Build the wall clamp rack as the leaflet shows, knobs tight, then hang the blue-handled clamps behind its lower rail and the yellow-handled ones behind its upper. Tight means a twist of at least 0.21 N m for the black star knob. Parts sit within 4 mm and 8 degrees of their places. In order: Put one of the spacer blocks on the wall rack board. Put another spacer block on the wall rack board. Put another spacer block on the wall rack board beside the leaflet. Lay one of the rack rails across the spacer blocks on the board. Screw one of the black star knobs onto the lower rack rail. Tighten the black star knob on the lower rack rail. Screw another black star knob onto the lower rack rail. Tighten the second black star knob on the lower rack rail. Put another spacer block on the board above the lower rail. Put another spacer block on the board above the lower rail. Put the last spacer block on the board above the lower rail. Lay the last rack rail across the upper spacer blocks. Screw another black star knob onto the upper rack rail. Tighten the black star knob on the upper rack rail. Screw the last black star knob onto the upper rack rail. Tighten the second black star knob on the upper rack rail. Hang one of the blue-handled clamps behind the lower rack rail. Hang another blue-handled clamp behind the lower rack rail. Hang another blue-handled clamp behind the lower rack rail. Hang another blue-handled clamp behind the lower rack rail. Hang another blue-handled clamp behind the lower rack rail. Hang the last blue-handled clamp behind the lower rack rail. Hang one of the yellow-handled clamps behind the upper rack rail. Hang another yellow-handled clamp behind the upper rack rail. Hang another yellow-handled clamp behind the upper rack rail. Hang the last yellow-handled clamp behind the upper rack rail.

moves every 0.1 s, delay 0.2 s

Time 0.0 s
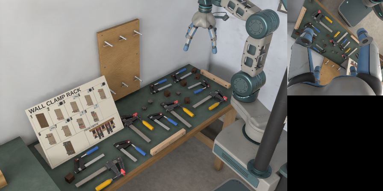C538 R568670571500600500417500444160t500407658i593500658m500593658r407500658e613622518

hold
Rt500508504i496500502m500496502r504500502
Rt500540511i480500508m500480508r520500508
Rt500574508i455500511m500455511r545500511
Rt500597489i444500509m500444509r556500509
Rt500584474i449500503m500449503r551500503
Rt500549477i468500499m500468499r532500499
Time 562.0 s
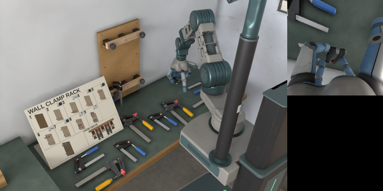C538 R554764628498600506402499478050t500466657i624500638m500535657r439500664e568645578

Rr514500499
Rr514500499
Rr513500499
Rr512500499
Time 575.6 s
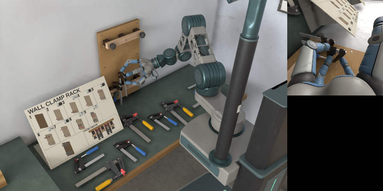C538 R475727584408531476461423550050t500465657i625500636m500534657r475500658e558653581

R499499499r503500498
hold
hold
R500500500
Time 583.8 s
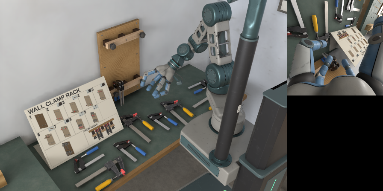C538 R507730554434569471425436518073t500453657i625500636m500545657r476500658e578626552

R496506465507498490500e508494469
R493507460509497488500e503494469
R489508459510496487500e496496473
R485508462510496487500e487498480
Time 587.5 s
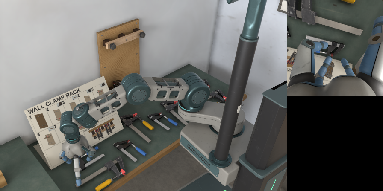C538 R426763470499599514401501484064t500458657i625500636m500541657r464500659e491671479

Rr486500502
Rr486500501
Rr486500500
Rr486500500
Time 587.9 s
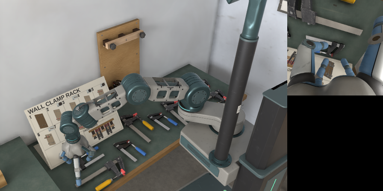C538 R426763470499599514401501484063t500459657i625500636m500541657r449500662e491671479

Rr486500499
Rr486500499
Rr486500498
R500502500r486500498
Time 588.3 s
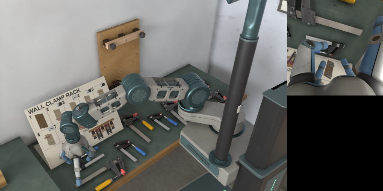C538 R426763470499599514401501484063t500459657i625500636m500541657r435500661e491671479

R500505500r487500497
R500506500501501501500r490500497
R500506500r494500498
R500505499
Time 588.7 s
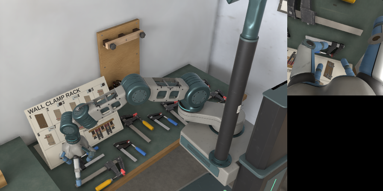C538 R426765470498599515401501485063t500459657i625500636m500541657r418500658e491672479

R500505500
R500506500
R500506500
R500506500500501501500
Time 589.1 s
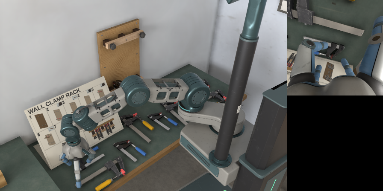C538 R426767470498599515401501485063t500459657i625500636m500541657r415500657e490674478

R500505500
R501505500500500500500
R500505500
R500506500
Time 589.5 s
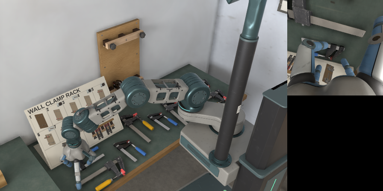C538 R426770470498599515401500486063t500459657i625500636m500541657r415500657e490675478

R500506501
R500506500
R500505500
R500505500
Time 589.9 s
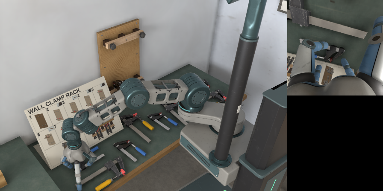C538 R426773470498599515401500485063t500459657i625500636m500541657r415500657e490677478

R500505500
R500504500
R500503500
R500503500
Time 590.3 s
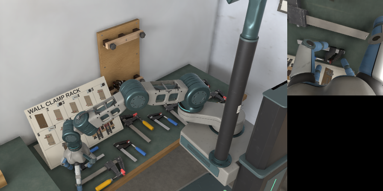C538 R426774470498599515401500485063t500459657i625500636m500541657r415500657e489678478

hold
R500501500
R500501501
R500502500
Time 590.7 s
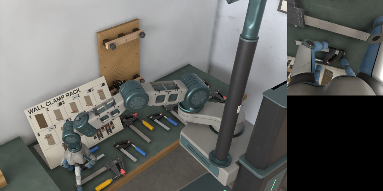C538 R426776470498599515401500485063t500459657i625500636m500541657r415500657e489679478

hold
R500501500
hold
R500500500
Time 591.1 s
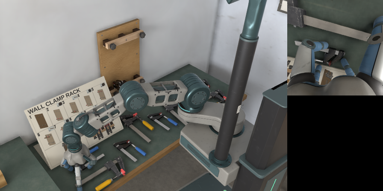C538 R426776470498599515401500485063t500459657i625500636m500541657r415500657e489679478

Rm500501501
Rt500501501
Rm500501502
Rm500502501
hold
Rt500506499r502500500
R501501501t500512500m500494501
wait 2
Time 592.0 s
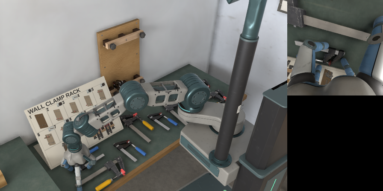C538 R426776470498599515401500485057t500465658i625500636m500540658r416500658e489679478

Rt500504500
Rm500496500
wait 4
R500502499500501499500
R500501498
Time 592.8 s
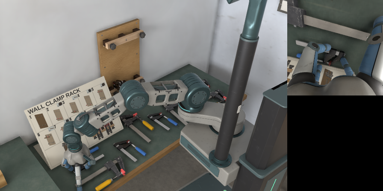C538 R426776470497599515401499485051t500469659i625500636m500539660r417500658e489678478

R499501495500502499500
R499501492500504499500t500504499m500497500
R498501490500505500500
R497502489500504500500
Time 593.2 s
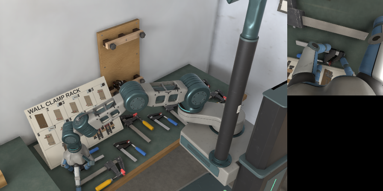C538 R426775469498599515401500489051t500469659i625500636m500539660r417500658e489680476

R497502489500504499500
R498501490500504499500m501497499
R498502491500504500500m501497499
R499502492500504500500m501497499
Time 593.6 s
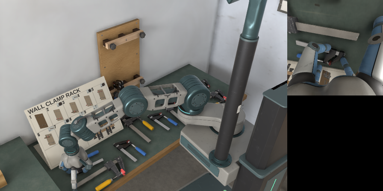C538 R424775464499599515400500496051t500469659i625500636m500539660r417500658e488683473

R499502494m501497500
Rm501497500
Rm501497500
Rm501498500
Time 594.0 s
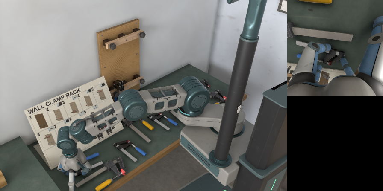C538 R424776462499599515400499499051t500469659i625500636m500539660r417500658e488684471

Rm501498500
R501502499500500499500m501498500
Rm501498500
Rm501498500
R501501499t500503499m501499500
R500500499t500501500
R500499500499500499500t500499500m500501500
R500498501498501500500t500496500m500503500
R499498502497502500500t500495499m500505499
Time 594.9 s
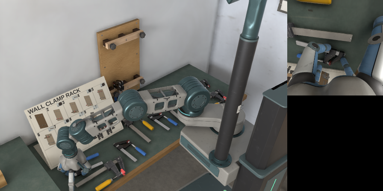C538 R424775462500599514400500500053t500469659i625500636m500541660r417500658e488684471

R499499502496503500500t500488499i499500501m500508498r482500495
R498500502495503500500t500491499m500502498r470500489
Rt500495499m500498498r467500486
Rr479500489
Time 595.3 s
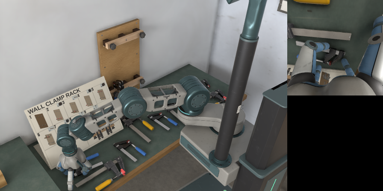C538 R423775463500600509400500503069t500459658i625500637m500546659r403500654e487683475

Ri500500501m500497499r486500490
Rr492500493
hold
Rm500499500r497500497
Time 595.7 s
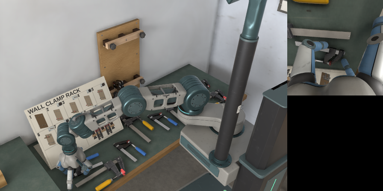C538 R423775463500600508400500504065t500458658i625500637m500543657r379500641e487683476

hold
Rr499500499
hold
R500501500
R501502500
hold
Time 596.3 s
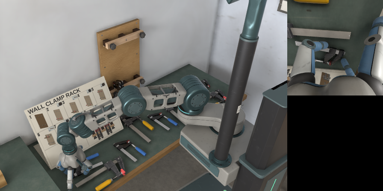C538 R423775463500600508400500504065t500458658i624500638m500542657r376500638e487683476

R500501500
R500501500
R500502500
hold
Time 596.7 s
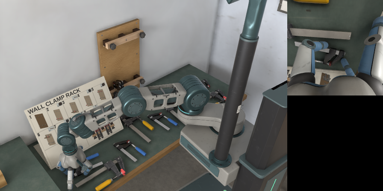C538 R423776463500600508400500504065t500458658i624500638m500542657r376500638e487683476

hold
R500501500
hold
R500500500t500501500
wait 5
Rt500502500m500498500
Rt500505500m500495500
hold
Rt500505500m500495500
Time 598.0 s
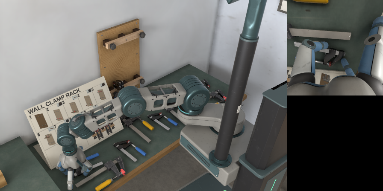C538 R423776463500600508400500504060t500461657i624500638m500540657r376500638e487684475

Rt500505500m500500501
Rt500505500m500501500
Rt500501499m500497499
Rt500508496i498500502m500483494r502500502
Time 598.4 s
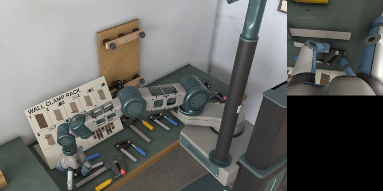C538 R423776463500600508400500504053t500466658i624500638m500538658r376500638e487684475

Rt500516493i495500505m500470488r504500504
Rt500521491i493500506m500466484r507500506
Ri493500506r507500505
Ri493500505r507500505
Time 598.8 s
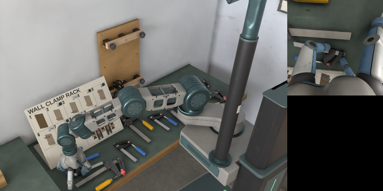C538 R423776463500600508400500504049t500467656i620500642m500535657r380500641e487684475

Ri493500505r507500505
Ri493500505r507500505
Ri493500505r507500505
Ri493500505r507500505
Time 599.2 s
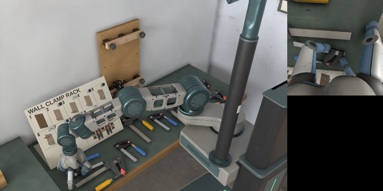C538 R423776463500600508400500504048t500467656i612500648m500535657r388500647e487684475

Ri494500504r507500504
Rr508500504
R501498501i499500501r507500504
R501497501r506500503
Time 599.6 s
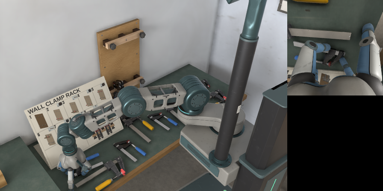C538 R423776463500600508400500504048t500467656i607500652m500535657r398500653e487684476

R500494500
R500492500i502500498
R500490500
R500489500
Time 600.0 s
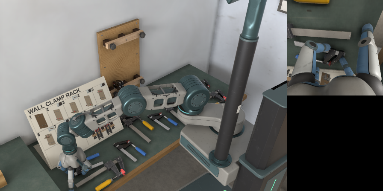C538 R423774463500600508400500504048t500467656i607500652m500535657r402500656e487682476

R500488500
R501488500
R501489500
R501490500
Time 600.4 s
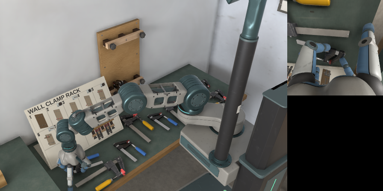C538 R423770463500600508400499504048t500467656i608500651m500535657r402500656e488679476

R500491500
R500492500
R500493500
R500495500
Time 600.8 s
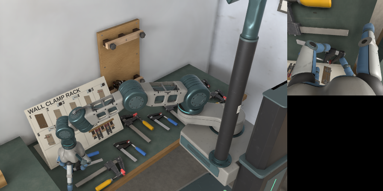C538 R423766463500600508400499504048t500467656i608500651m500535657r402500656e488677476

hold
hold
hold
Rt500518493i505500497r500500499
Rr508500503
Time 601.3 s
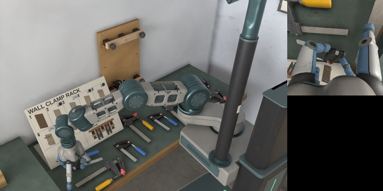C538 R423765463500600508400500504048t500467656i608500651m500535657r402500656e488676476

Rr513500505
Rt500519493i504500497r514500505
Ri504500497r514500504
Ri504500497r514500504
Ri504500496r514500503
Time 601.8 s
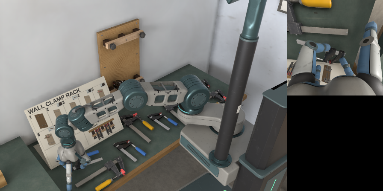C538 R423765463500600508400500504048t500467656i614500647m500534657r415500660e488676476

Ri504500496r514500502
Ri504500496r514500502
hold
hold
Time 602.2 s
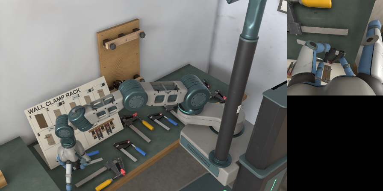C538 R423765463500600508400500504048t500467657i618500643m500534657r431500663e488676476

Ri503500497r502500499
Rr514500500
Rr514500500
Rr514500500
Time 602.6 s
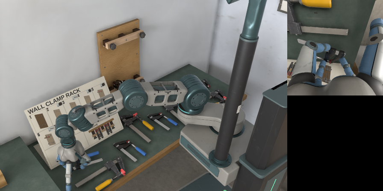C538 R423765463500600508400500504048t500467657i622500639m500534657r440500664e488676476

Rr514500499
Rr514500498
Rr514500498
hold
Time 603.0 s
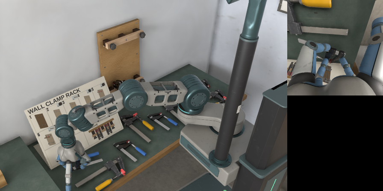C538 R423765463500600508400500504048t500467657i623500639m500534657r455500664e488676476

hold
Rr513500497
Rr513500496
Rr510500497
